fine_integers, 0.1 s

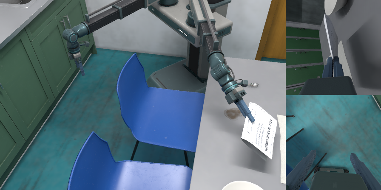R 814 32 741, 0 0 -100, 0 -100 0, 80. L 362 928 881, 4 91 -41, 20 -41 -89, 2. Camera 1038 1354 1756, -30 -64 -71, -87 49 -7
81377,3164,74083,31400,-3,-36,8000,36241,92768,88105,-19898,-1724,-1747,178

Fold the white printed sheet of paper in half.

81360,3176,74101,31409,-4,-16,8000,36207,92818,88136,-19923,-1745,-1745,287
